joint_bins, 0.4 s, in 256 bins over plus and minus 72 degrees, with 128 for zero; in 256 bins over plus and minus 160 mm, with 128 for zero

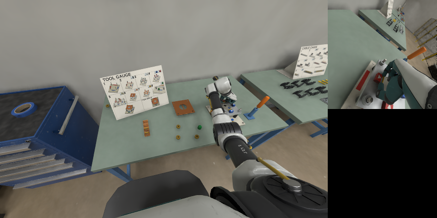R joints 43 25 51 -17 -84 75, 531 -566 929, 2 0 -100, 0 -100 0, 9, tips 17 29 107, 18 63 108, 7 43 67, -10 42 59, -21 40 54. Torso joints 402. Base. Head -12 48. Camera 74 -22 1502, 65 -14 -75, -21 -98 0

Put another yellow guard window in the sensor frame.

128 128 129 128 127 128 41 127 123 129 127 135 130 128 128 128 128 128 128 128 128 128 128 128 128 128 128 128
